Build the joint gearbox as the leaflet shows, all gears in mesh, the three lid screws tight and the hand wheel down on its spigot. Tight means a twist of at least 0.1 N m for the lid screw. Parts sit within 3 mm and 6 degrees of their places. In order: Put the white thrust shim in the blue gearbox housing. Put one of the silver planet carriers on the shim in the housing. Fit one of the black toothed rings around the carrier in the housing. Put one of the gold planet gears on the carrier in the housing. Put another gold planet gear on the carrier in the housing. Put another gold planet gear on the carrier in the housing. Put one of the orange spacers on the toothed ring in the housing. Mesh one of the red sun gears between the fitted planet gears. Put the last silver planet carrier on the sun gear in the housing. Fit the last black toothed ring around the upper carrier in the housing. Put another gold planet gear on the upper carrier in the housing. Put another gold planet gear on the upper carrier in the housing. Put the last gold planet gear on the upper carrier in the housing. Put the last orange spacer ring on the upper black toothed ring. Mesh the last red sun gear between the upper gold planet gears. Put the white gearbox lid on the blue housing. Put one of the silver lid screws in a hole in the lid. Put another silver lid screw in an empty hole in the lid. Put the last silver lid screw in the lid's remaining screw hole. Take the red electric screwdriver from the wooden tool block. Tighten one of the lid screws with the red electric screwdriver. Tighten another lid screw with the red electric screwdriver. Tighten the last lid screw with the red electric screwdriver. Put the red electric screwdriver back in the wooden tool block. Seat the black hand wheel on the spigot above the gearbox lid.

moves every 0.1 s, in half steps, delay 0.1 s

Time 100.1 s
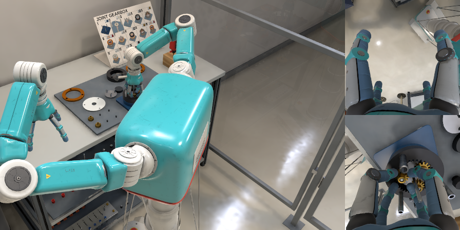C540 R471758593499600502547499588030t500479623i522500623m500522623r479500622e531682628 L415690446500600500533500594126t500573623i573500623m500427623r427500623e418671382

R503492499t500497500
R503466499r498500500
R500436500t500495500i505500500m500504500r495500500
R500420504500498500500t500488500i513500500m500513500r487500500
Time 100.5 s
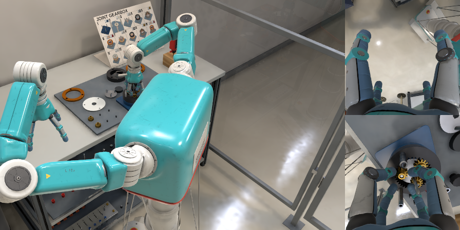C540 R471751593499600502547499588035t500475623i523500623m500523623r476500622e533680627 L415690446500600500533500594126t500573623i573500623m500427623r427500623e418671382

R500418518t500480500i521500500m500521500r479500500
R499446553500496500500t500475500i527500500m500527500r474500500
R498476588498496499500t500474500i529500500m500529500r472500500
R498492603499496497500t500473500i529500500m500529500r471500500
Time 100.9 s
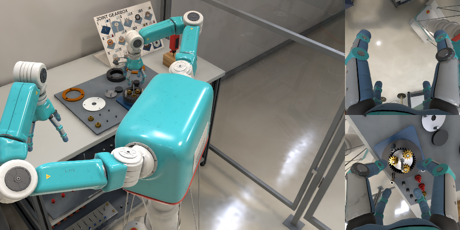C540 R471740604499600501545499589088t500449623i550500624m500550624r450500623e540677626 L415690446500600500533500594126t500573623i573500623m500427623r427500623e418671382

R495496604500496500500r480500500
R493496603500496500500
R493494603500496500500t500497500
R493496603500496500500
